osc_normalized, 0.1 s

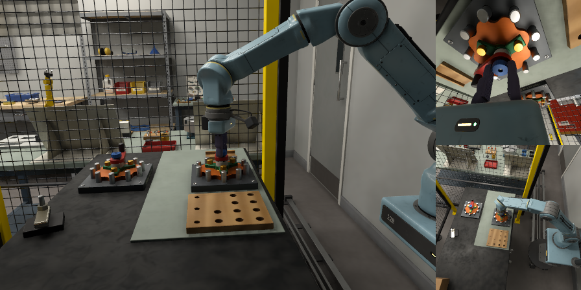R 640 -92 81, 0 0 -100, 38 92 0, 25. Base. Camera 683 694 318, -5 -96 -27, -100 6 -3

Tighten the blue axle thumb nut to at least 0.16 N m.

[0.003, -0.001, 0.000, 0.000, 0.000, -0.056, 1.00, 0.000, 0.000, 0.000]
